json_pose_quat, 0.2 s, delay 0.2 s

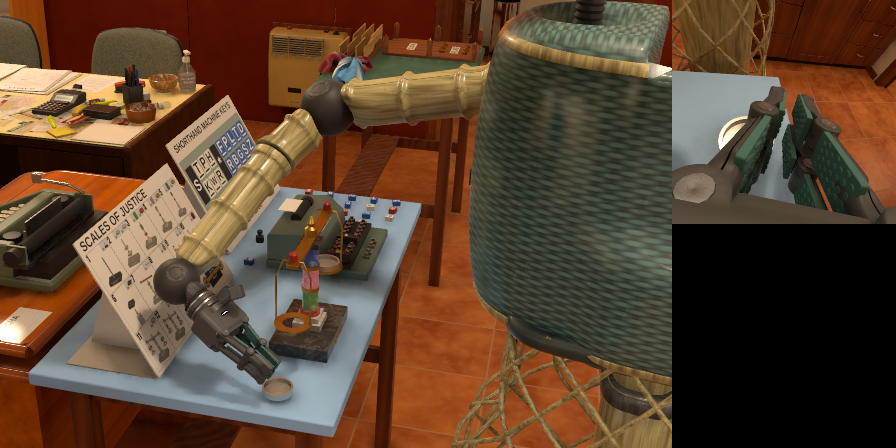R 502 198 73, -87 15 -47, 16 99 0, 10. Base. Camera -140 1404 997, 35 -83 -42, -92 -40 3
{"arm": {"position": [0.502, 0.198, 0.073], "rotation": [0.511, -0.070, -0.856, -0.043], "gripper": 0.010}, "base": [0.000, 0.000, 0.000]}

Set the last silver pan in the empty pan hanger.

{"arm": {"position": [0.488, 0.200, 0.045], "gripper": 0.016}}
